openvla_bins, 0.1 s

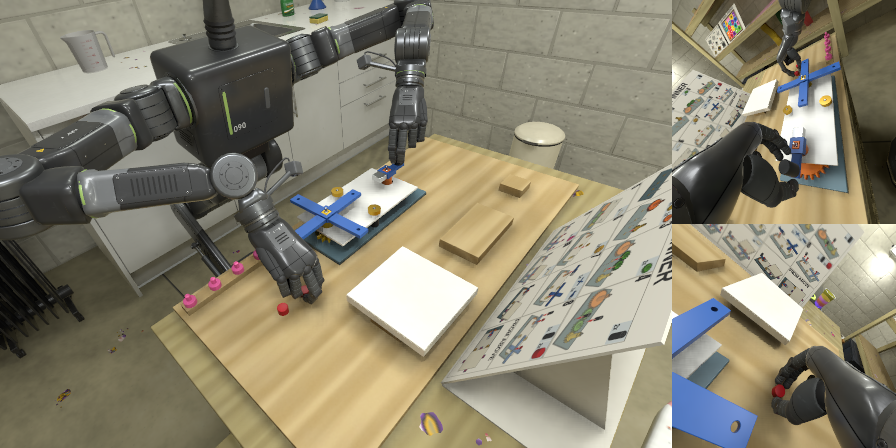R -57 112 641, 8 77 64, 71 40 -57, 18, tips 15 30 125, 23 63 126, 7 64 125, -10 40 66, -22 39 60. L 140 -161 823, 7 76 64, 20 -64 74, 35, tips 14 -22 125, 24 -72 125, 6 -72 125, -10 -40 64, -22 -40 58. Base. Camera 519, -8 -77 -64

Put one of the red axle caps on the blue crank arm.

128 128 128 128 128 128 31 128 129 128 128 126 128 128 128 128 128 128 128 128 128 128 128 128 128 128 128 128 93 128 128 128 128 128 128 128 128 128 128 128 128 128 128 128 128 128 128
